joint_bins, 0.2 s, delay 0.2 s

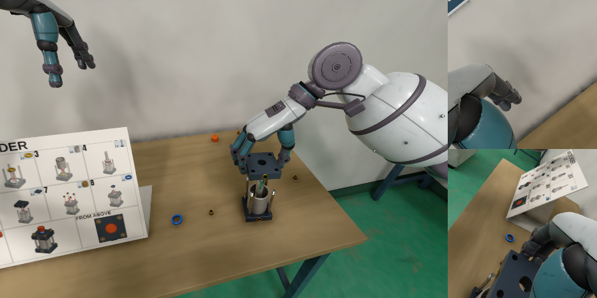R joints 88 50 -42 119 101 -86 -27, 580 -137 1039, 0 0 -100, 1 100 0, 72, tips 22 12 153, 33 105 155, 9 105 154. L joints 99 41 -24 106 53 -115 31, 741 306 1233, 0 0 -100, -100 0 0, 119, tips 21 14 152, 30 -130 154, 6 -130 154. Torso joints 400. Base. Camera 234 -8 1364, 79 -7 -61, -9 -100 0

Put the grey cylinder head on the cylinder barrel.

127 128 128 128 128 128 128 123 128 128 128 128 128 128 128 128 128 128 128 128 128 128 128 128 255 128 128 128 128 128 128 128 128 128 128 128 128 128
